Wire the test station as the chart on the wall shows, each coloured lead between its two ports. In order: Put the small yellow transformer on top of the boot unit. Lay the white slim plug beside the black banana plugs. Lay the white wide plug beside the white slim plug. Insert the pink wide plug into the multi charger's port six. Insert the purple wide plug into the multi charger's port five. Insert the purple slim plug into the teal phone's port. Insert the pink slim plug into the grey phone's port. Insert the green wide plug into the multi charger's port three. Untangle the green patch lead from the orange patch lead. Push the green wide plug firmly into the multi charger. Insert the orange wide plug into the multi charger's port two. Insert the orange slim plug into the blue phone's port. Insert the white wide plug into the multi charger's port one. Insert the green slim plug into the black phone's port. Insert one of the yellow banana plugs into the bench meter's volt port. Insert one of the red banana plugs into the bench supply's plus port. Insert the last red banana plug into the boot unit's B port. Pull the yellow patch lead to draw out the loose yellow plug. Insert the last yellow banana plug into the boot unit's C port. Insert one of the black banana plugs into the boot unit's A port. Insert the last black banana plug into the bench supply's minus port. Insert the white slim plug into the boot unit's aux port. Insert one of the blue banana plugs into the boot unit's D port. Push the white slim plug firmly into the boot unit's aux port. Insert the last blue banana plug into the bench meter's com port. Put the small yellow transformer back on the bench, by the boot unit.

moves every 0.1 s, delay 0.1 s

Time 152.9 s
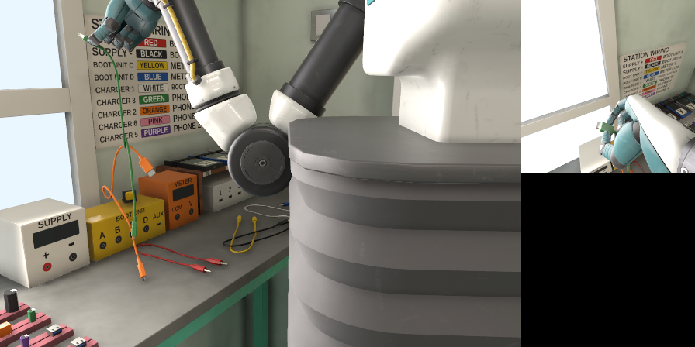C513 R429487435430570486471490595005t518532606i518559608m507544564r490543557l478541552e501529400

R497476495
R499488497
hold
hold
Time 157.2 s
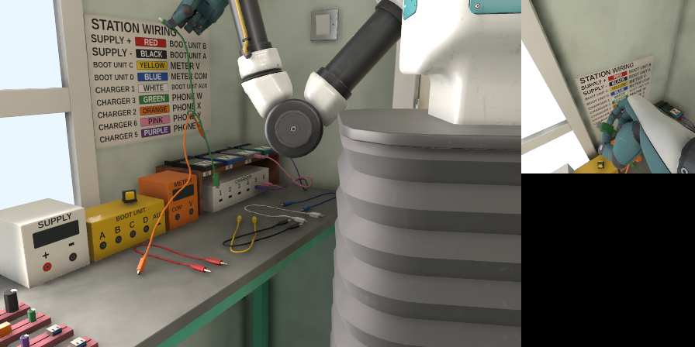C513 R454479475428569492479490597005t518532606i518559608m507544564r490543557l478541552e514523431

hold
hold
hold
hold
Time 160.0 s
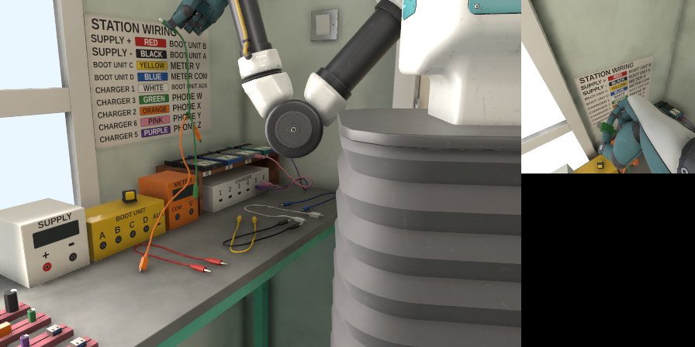C513 R453480474428569492479490597005t518532606i518559608m507544564r490543557l478541552e514523433

R502514503501501494500
R502527505502501490500
R502535507502501487500
R502541509503500485500
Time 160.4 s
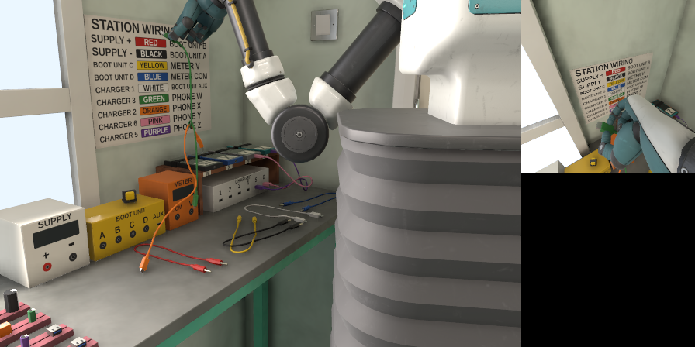C513 R454487476435575494479490597005t518532606i518559608m507544564r490543557l478541552e517525434

R502543510504499484500
R504544510504498484500
R507544509504497485500
R510543509504498486500
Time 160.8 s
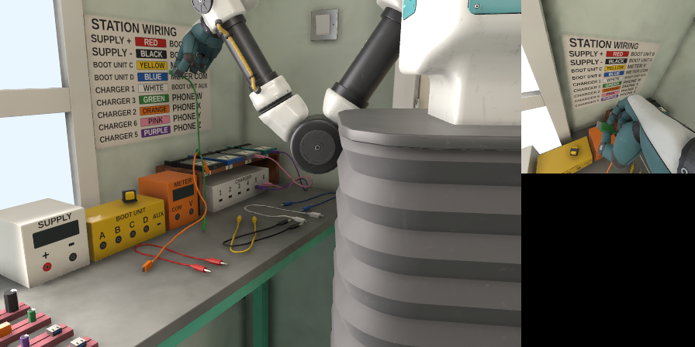C513 R455505481452587497476490596005t518532606i518559608m507544564r490543557l478541552e525530438

R512543510504499486500
R512542510503502488500
R512542510502506491500
R511543510501509495500
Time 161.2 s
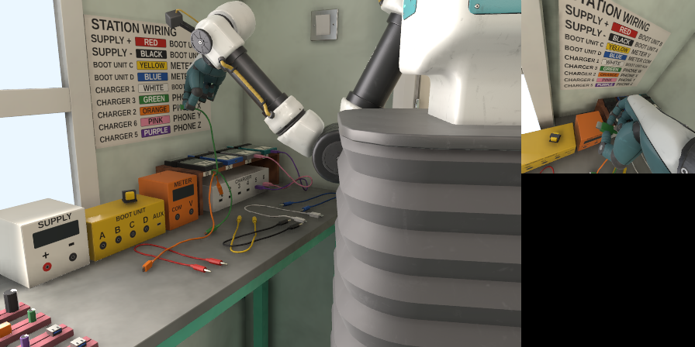C513 R460523485467595501474489596005t518532606i518559608m507544564r490543557l478541552e535535441

R511544511501511497500
R511543514501510499500
R513542517500508500500
R516540520500505501500
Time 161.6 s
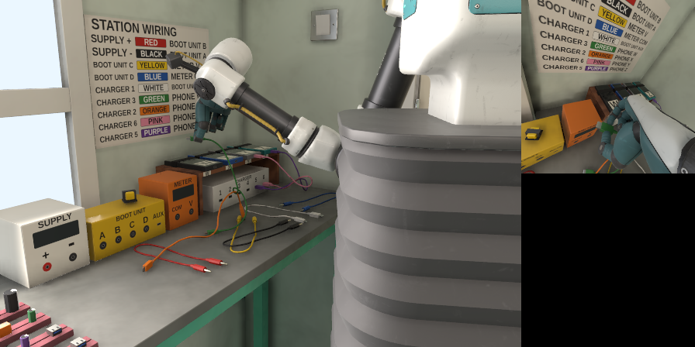C513 R464540491472596506486489598005t518532606i518559608m507544564r490543557l478541552e546538442

R519536523500505500500
R523530526500507500500
R525524529500510500500
R528519532501512500500
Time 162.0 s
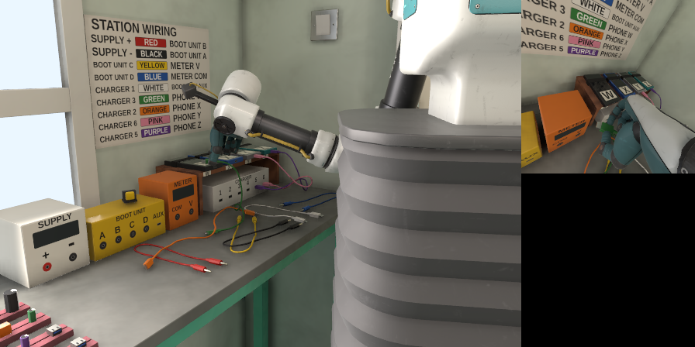C513 R472554501472596508495490599005t518532606i518559608m507544564r490543557l478541552e558539451

R529516533501513500500
R531514532500514500500
R531513531500514500500
R532512531500513500500
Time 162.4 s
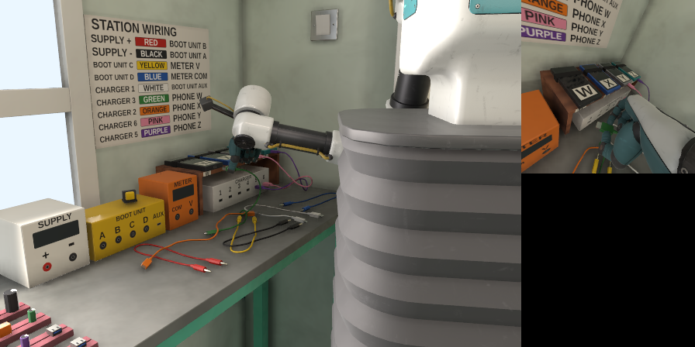C513 R483561515473595513512490599005t518532606i518559608m507544564r490543557l478541552e568536463

R532512530500510500500
R533513529500507500500
R533517527
R527523522
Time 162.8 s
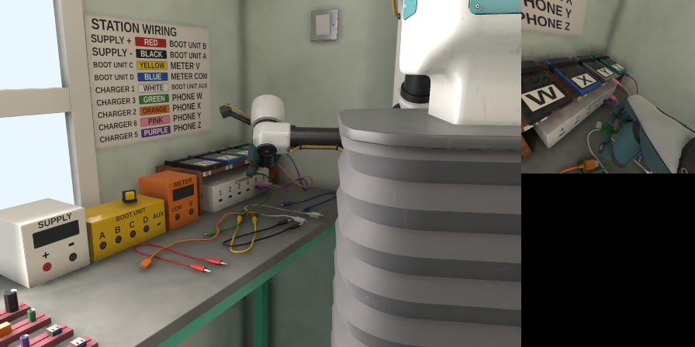C513 R495567527475595516525490596005t518532606i518559608m507544564r490543557l478541552e579529475

R518527517500501499500
R509524510
R504517505
R501509501
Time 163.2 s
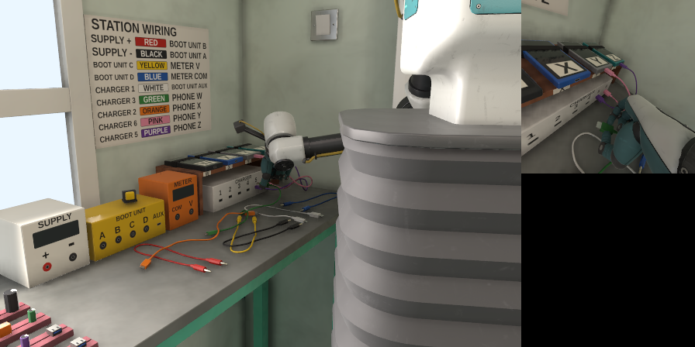C513 R502577534476596516526490596005t518532606i518559608m507544564r490543557l478541552e585525479

R500503500
hold
hold
hold
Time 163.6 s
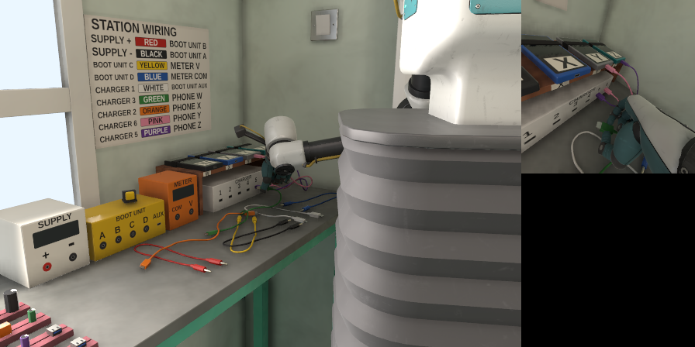C513 R502579534476596516526490596005t518532606i518559608m507544564r490543557l478541552e584526478

hold
R498498500
Rt500502498
R498498500
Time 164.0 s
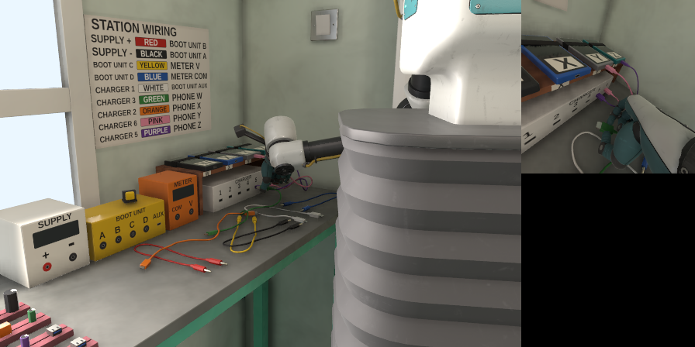C513 R502579534476596517526490596005t518532606i518559608m507544564r490543557l478541552e584526478

hold
hold
hold
R496499501500502500500
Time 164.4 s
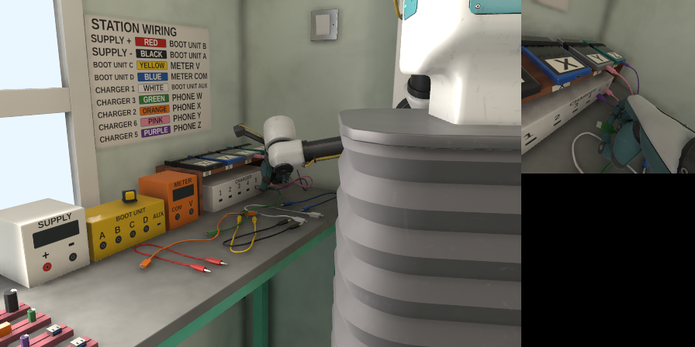C513 R502578534476596517526490596005t518532606i518559608m507544564r490543557l478541552e584526478

R492499504500506499500
R488500505498511498500
R485502506497516498500
R484504506496519497500
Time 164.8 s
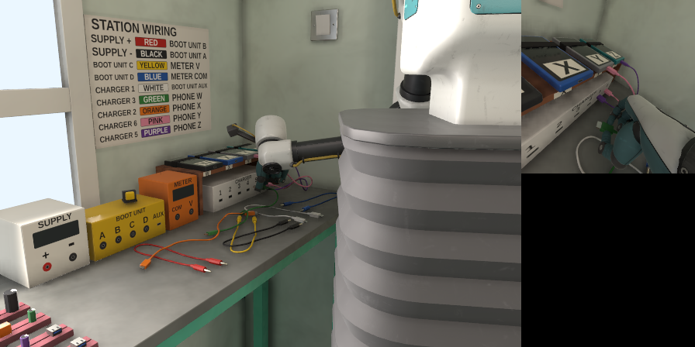C513 R499579536479596517535491593005t518532606i518559608m507544564r490543557l478541552e578528477

R484506507496520497500
R484507507497519498500
R485509507498516498500
R489509504498509499500t500502498i501495498
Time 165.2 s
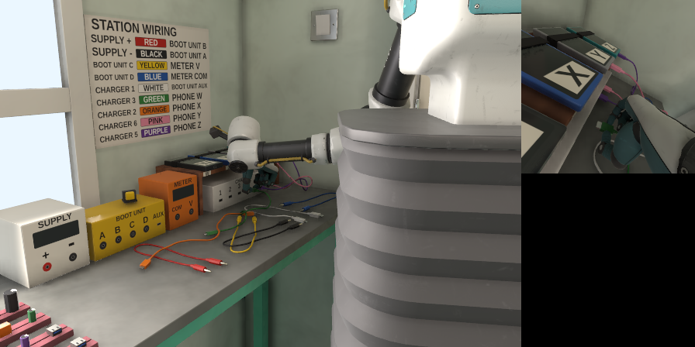C513 R493582539486598517557494582005t518532606i518559608m507544564r490543557l478541552e559531473

R494507502t500501499i500496498
hold
R500500500501500500500
hold
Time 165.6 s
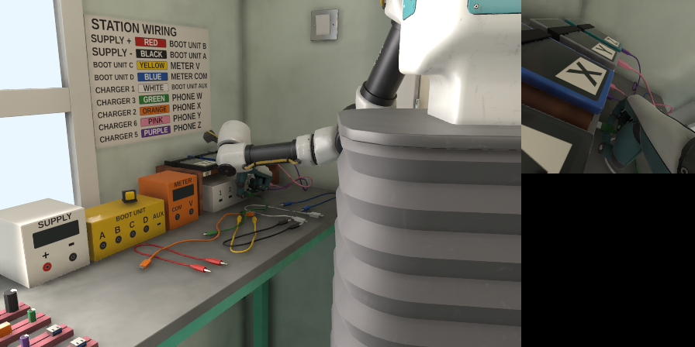C513 R491585540488598516561495579005t518532606i518559608m507544564r490543557l478541552e551530471

hold
hold
hold
hold
hold
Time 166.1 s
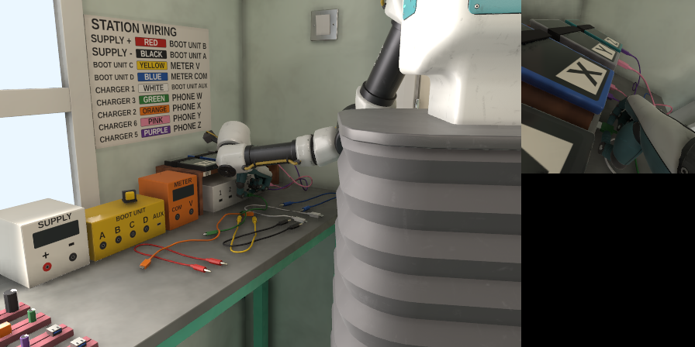C513 R490585540488598517561494579005t518532606i518559608m507544564r490543557l478541552e550530471

hold
R499498500503501499500
R497499501505501498500
R496499502
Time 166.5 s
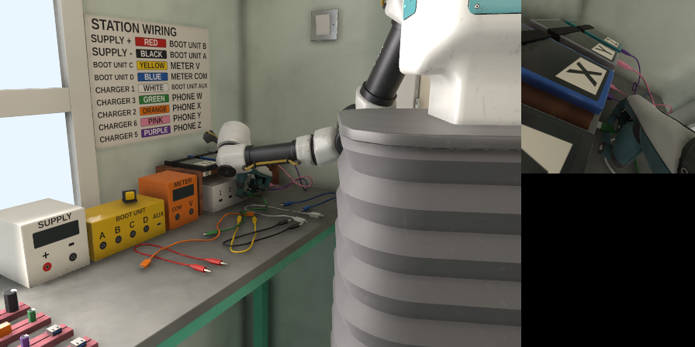C513 R491585541489598518562493578005t518532606i518559608m507544564r490543557l478541552e550530471

R496499502
R497498502501503500500
R496498502501506500500
Rt500502499i501495498
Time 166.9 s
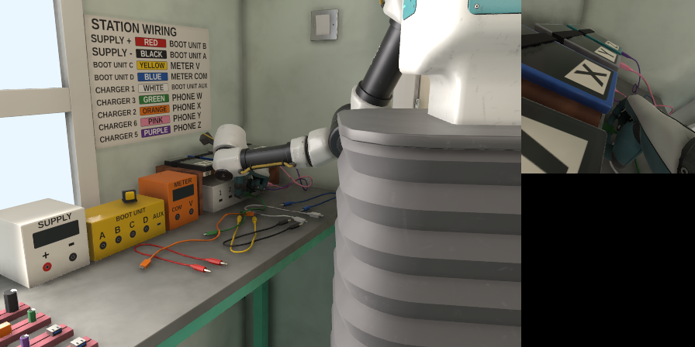C513 R489585542490597521563489577005t518532606i518559608m507544564r490543557l478541552e547530470

R498498501500502500500t500503498i501494497
Rt501504498r500500499l500500499
Ri501493496m500501499
Rt502505497i502492496r500501499
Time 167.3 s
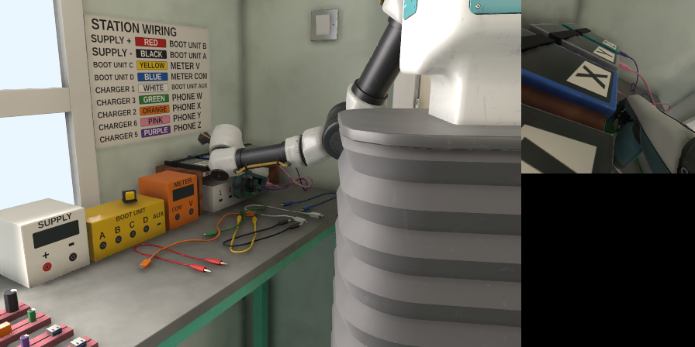C513 R489585542491597522566489574005t517532606i518560608m507544564r490542557l478541552e544529470

Rt502506496i502491495
hold
R498498502500501500500t502513493i502485491m500499501r500500501l501500501
R497498503500502500500t503519488i504479486
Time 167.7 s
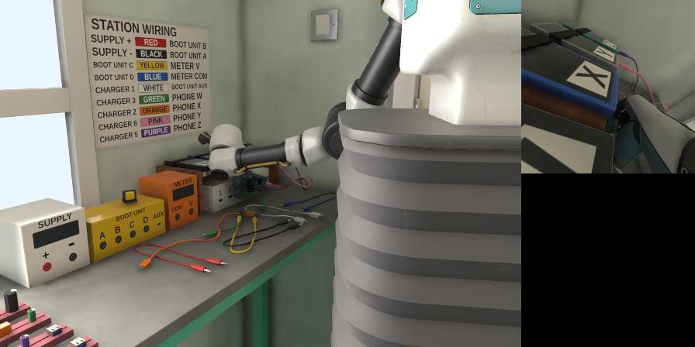C513 R489585542491597522566489574005t517533606i519559608m507545563r490543556l478541551e544529470

R495498504500503500500t503520488l501500500
R494498504501504500500t504522487i501478485m500501499r500500499
R495498504t506522487
hold
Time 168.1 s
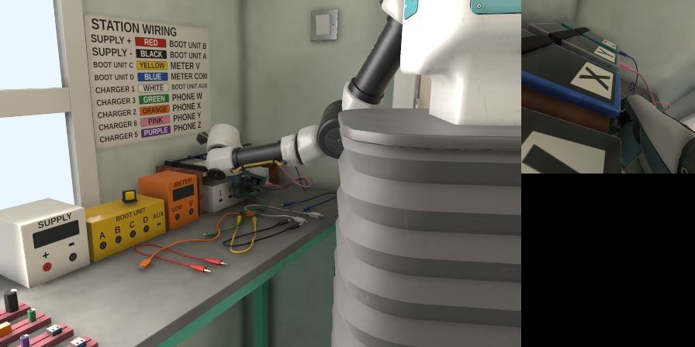C513 R488585542492597522569489572004t515533606i519559609m507545564r490543557l478541551e541528470

hold
R498498503t507520488i504479486
R499498502t503510495i501490494
R500498501t500499500i500501500
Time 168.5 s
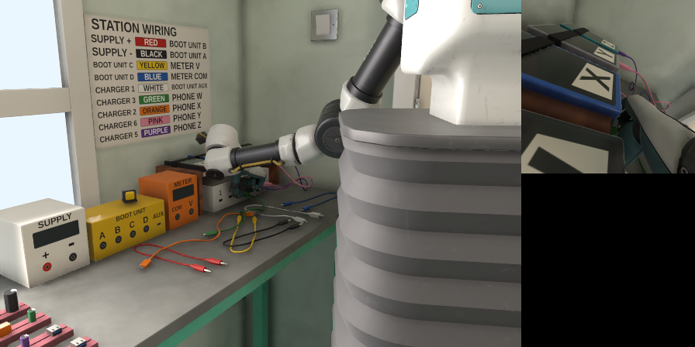C513 R487585542492597523569489571004t514533607i518559609m507545563r490543556l478541551e540528469

R502499499500499501500t500497500i500502500
R510499495502491503500t501495502i501505500
R517500489504483505500t504502499i500496498m500498511r500497510l500498508
R516499488503484504500t504511495i501488494m500498509r500498508l500498507
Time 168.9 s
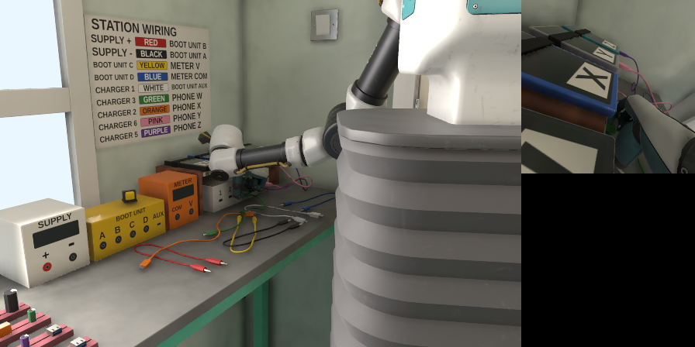C513 R489586542488597523564490576010t514530607i519562609m507545563r490543556l478541551e544529470

Rt504518491i503482490m500499504r500499503l500499503
Ri503486492m500500497r500500497l501501498
Rt501511495i502490495r500500497
R498499500m500500497r500500497l501501498
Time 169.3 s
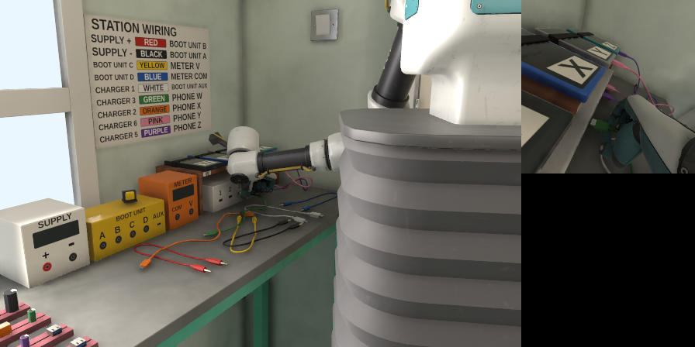C513 R492585539483596524556490582003t517533606i518559608m507543569r490541561l479540556e557532470

R498499500m500500497l500500498
R497498501501501500500m500500497r500501497l500500498
R496498501501502500500
R494498502500502500500i502489494m500501498r500501498l500501498
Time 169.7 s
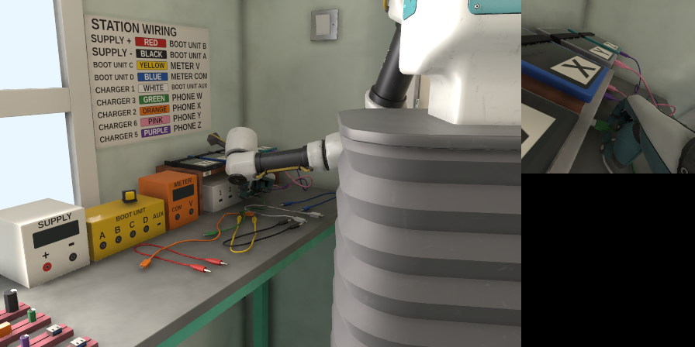C513 R491586540483596524557489582003t516533606i518559608m507543565r490541558l479540553e556532470

R492498502500502500500t502513493i503487492
R491498503500502500500t503514492i503485491r499501499
R490497503500502501500t505516491i503483489m500501499r499501499l500501499
R490496502t505518490i501481488
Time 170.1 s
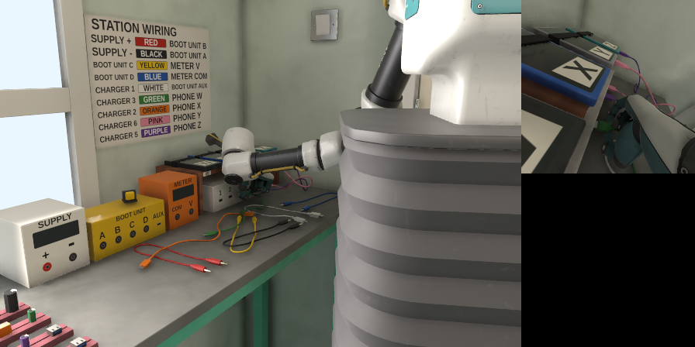C513 R491586541485596524560489580003t514534606i520559608m507544563r490542557l478541552e553532469

Rt507520489i503480487r500501499
Rt508521487i505479486
hold
hold
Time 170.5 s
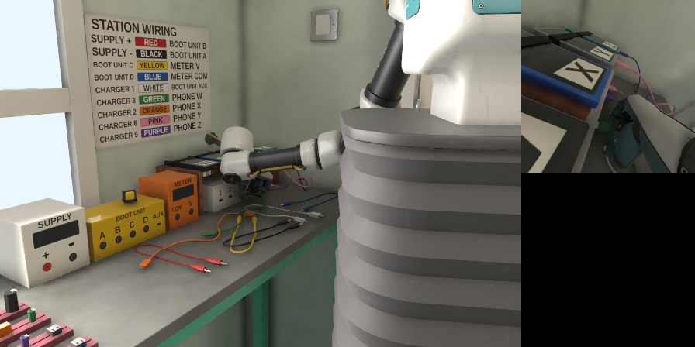C513 R490586541484596524560490579003t512535606i518559607m507545563r490543556l478542551e552531470

R491496502
R489496503
R489495503
hold
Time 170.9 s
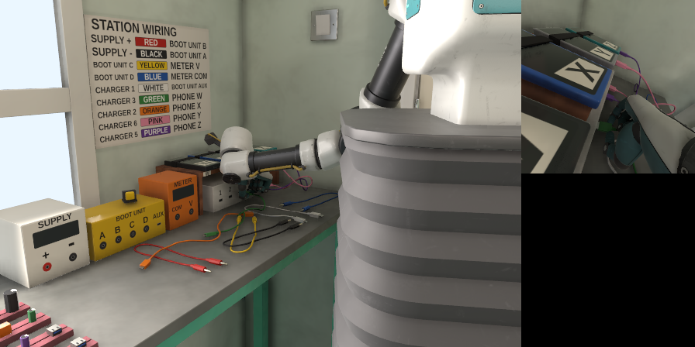C513 R490586541485596524560490579002t512535605i518559607m507545563r490543556l478542551e551531470

R490496502
hold
hold
R488496501
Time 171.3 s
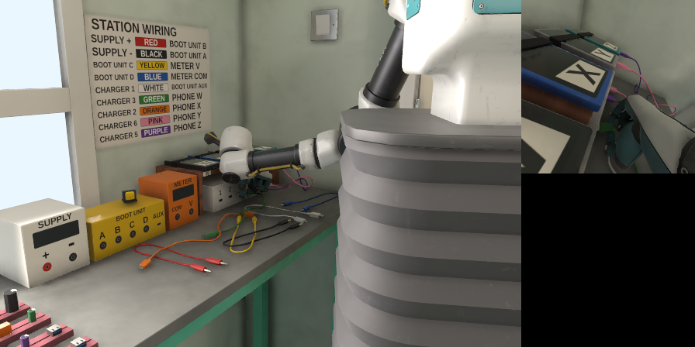C513 R490585542485596524560490579001t511536604i518559607m507545563r490543556l478542551e551531470

R486496501
hold
R487497501t510518490
hold
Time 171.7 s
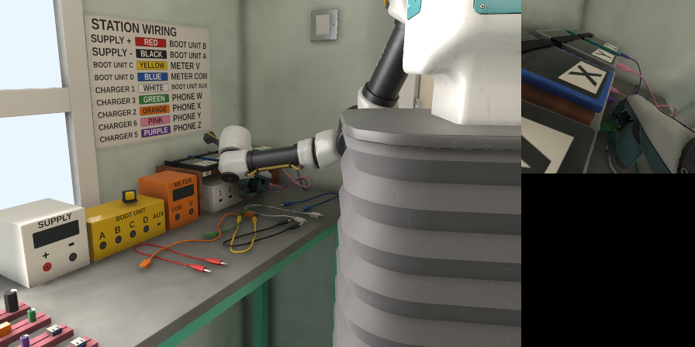C513 R489585542485596524560490579000t510537604i518559607m507545563r490543556l478542551e550531470

hold
hold
R492497498t510514493i504482489
R496497495t509512495i503484491
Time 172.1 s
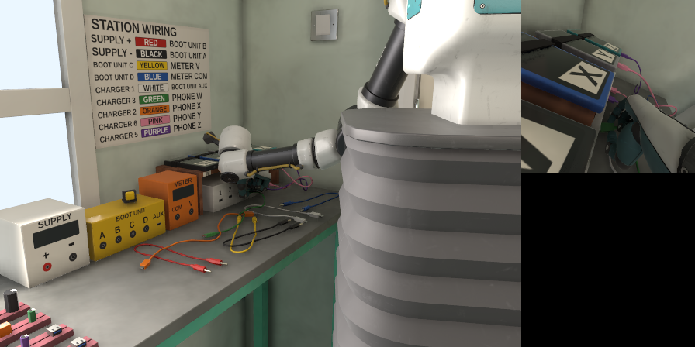C513 R489585542485596524560490579000t509537603i518559607m507545563r490543556l478542551e549531470

R499497493t509510496i503486493
R502497493t508509496i502487493
R505496493t506509496
R509495493t505509496i503488494
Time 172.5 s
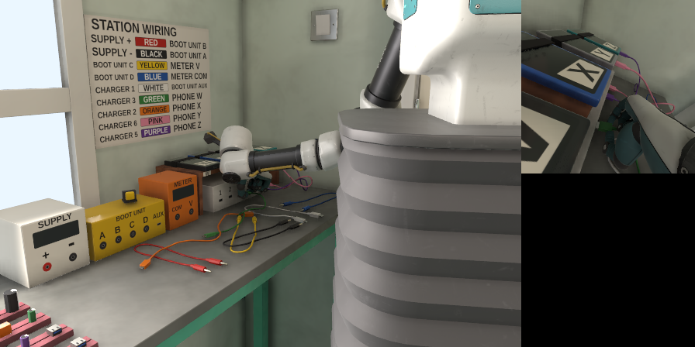C513 R489585540483596524560490580002t514535605i518559608m507545563r490543556l478542551e552532469

R510496493t503507497i502490495
R508497494t502504498i501494497
R505498496t501502499i499495497
hold
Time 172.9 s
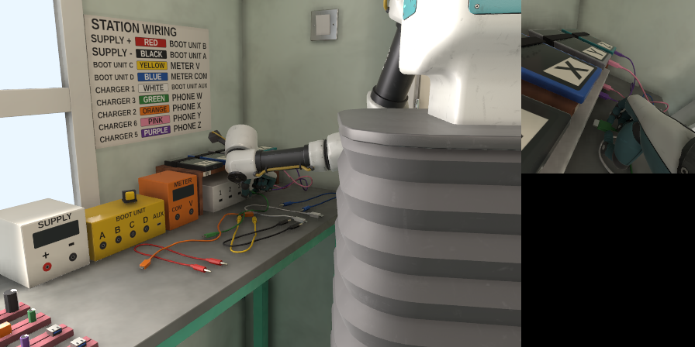C513 R493584538484596524560490580003t515534606i519560609m507545563r490543556l478542551e557532469

hold
hold
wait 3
R501499498
hold
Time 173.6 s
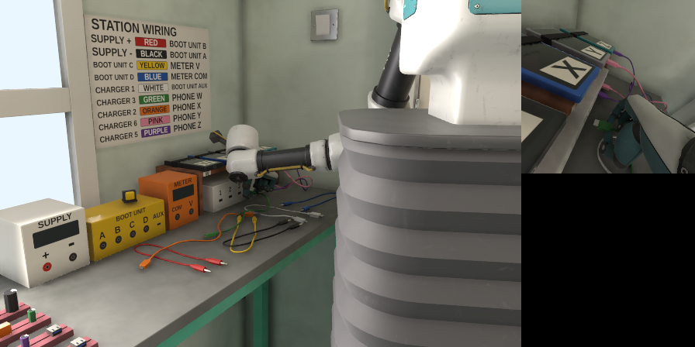C513 R493584538484596524560490579004t515534606i518560609m507545563r490543556l478542551e558532469

hold
hold
R499499500501500501500
R498500502501500503500
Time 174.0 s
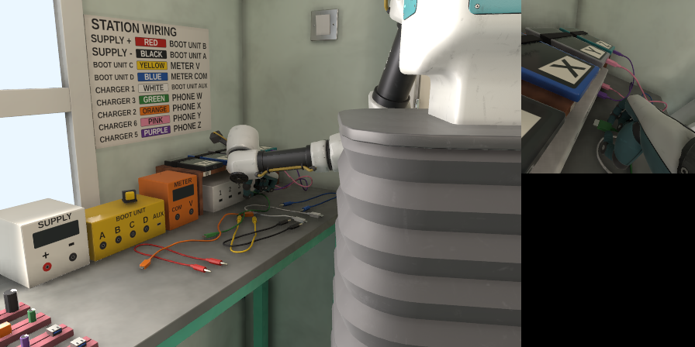C513 R494584538484596524560490579004t515534606i518560609m507545563r490543556l478542551e558533469

R498501503501499505500
R498501503501499506500
R498502502501499505500
R498501501500499504500
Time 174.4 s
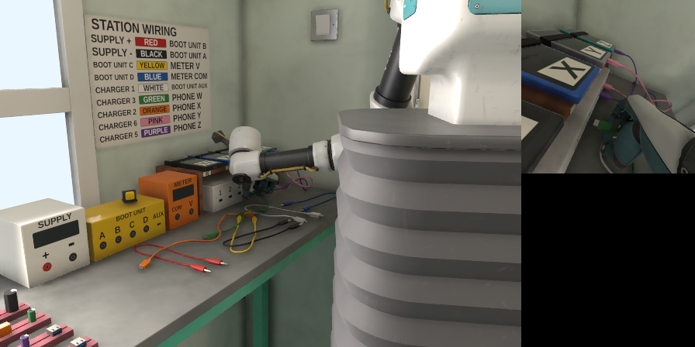C513 R493585539478594525560493580004t515534606i518560609m507545563r490543556l478542551e560532470

R499500500500500502500
hold
hold
hold
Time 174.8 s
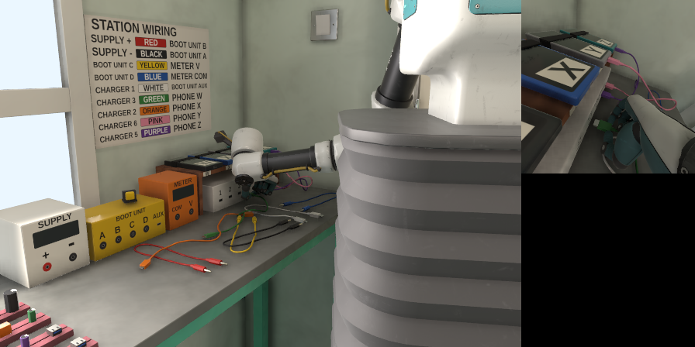C513 R492586539475594525560495580004t515534606i518560609m507545563r490543556l478542551e560532470

hold
hold
R498499501501500500500
R496499502502500500500
R495499503502500500500
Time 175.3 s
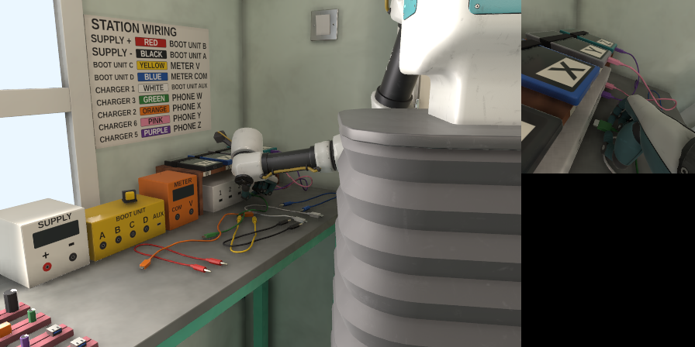C513 R492586539475593525560494580004t515534606i518560609m507545563r490543556l478542551e560532470

R496498502
R495498502501503500500
R495499502501506500500
hold
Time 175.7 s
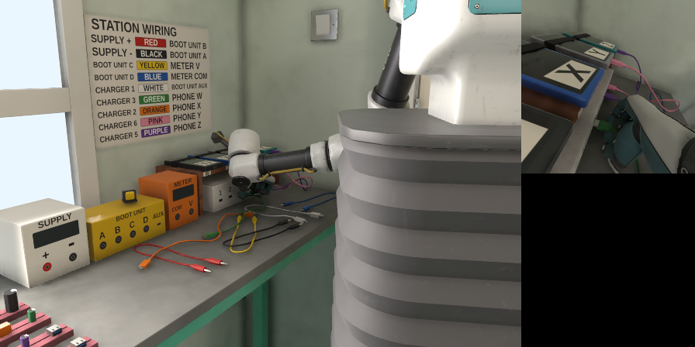C513 R490586541475593527561493579004t515534606i518560608m507545563r490543556l478542551e557532470

R497498501t502504498i502493497r500500501
Rt502505497i502492496
Rt501506497
Ri501491496r500500499
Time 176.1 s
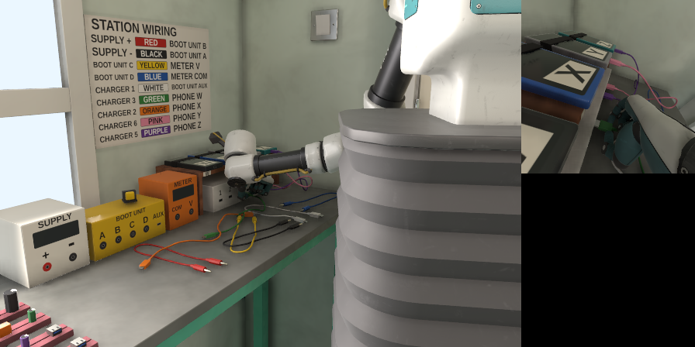C513 R490586541477593529564492577004t514534605i519560608m507545563r490543556l478542551e555532469

R499497500500498500500t502510495i502488494
R502497497500496500500i502487494
R506497494500495500500
R510498491t502508496i500490495
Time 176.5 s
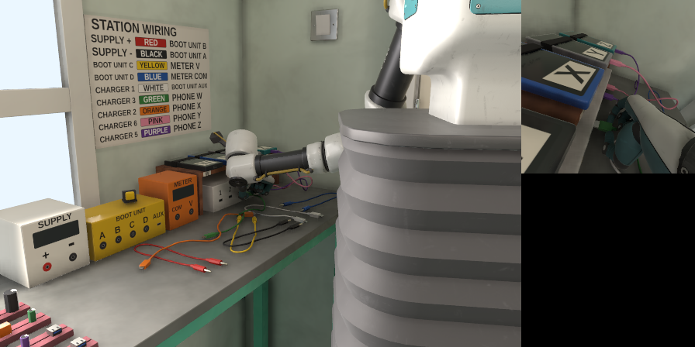C513 R490586541476593528562493578003t513535605i520559608m507545563r490543556l478542551e556532469

R513496491500495499500t502505498i499493497
R513493493500490498500t503504498i500494497
R512490494499486497500
R512489495499484496500
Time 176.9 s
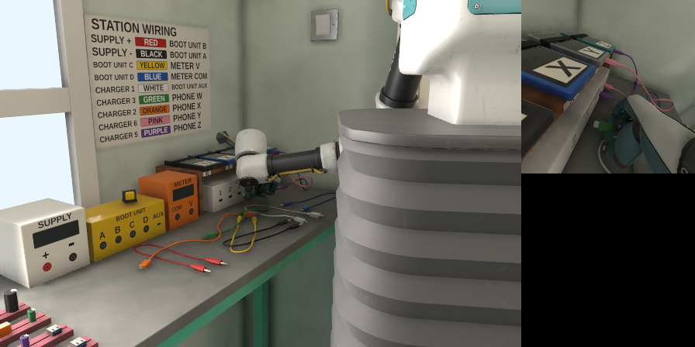C513 R494585538475593526556492583004t514534606i518559609m507545563r490543556l478542551e565533470

R512489495500484496500
R512489495500484496500
R511488494500484497500
R511489494499484497500
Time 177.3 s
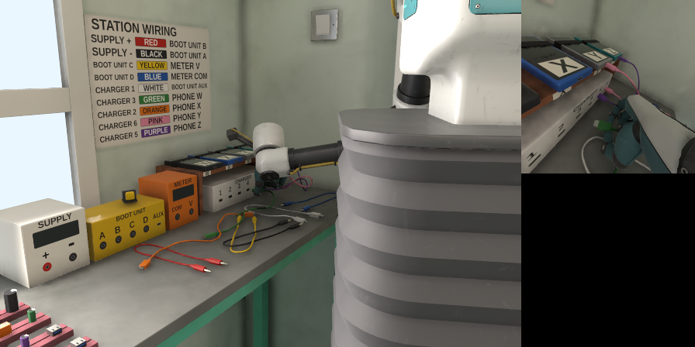C513 R499581536475595520536490593004t515534606i519559609m507545563r490543556l478542551e577529475

R509491495499487497500
R505494497500492498500
hold
R499499499
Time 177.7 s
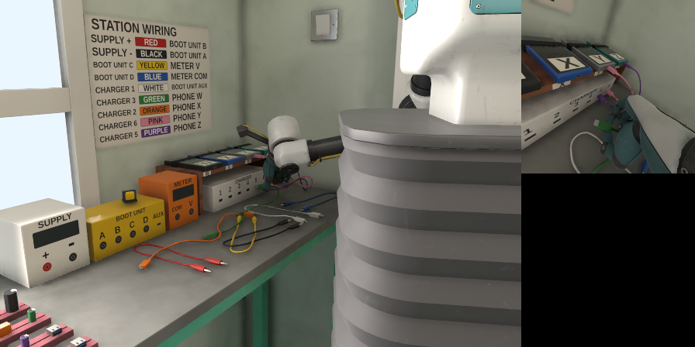C513 R503578535475596515519489598004t515534606i519559609m507545563r490543556l478542551e587524480

hold
hold
hold
R496499501499503500500
